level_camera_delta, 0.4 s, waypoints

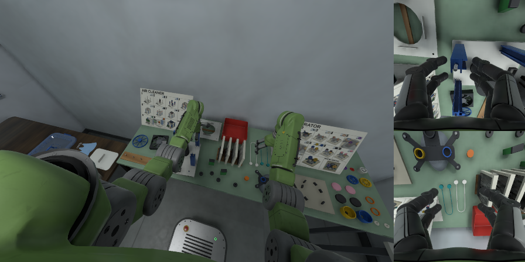R 386 671 379, 0 100 0, -96 0 27, 78, tips 18 -47 146, 18 47 147, -18 47 147, -18 -47 147. L -12 742 543, -1 100 2, -19 1 -98, 47, tips 18 31 146, 18 -31 147, -18 -31 146, -18 31 147. Base. Head 16 52. Camera 881, 0 79 62, 100 0 0

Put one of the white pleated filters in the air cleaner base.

R500500500500500500501i500500500m500500500r500500500 L517441472499527500499t500500500i500500500m500500500r500500500 B500500500 E499500
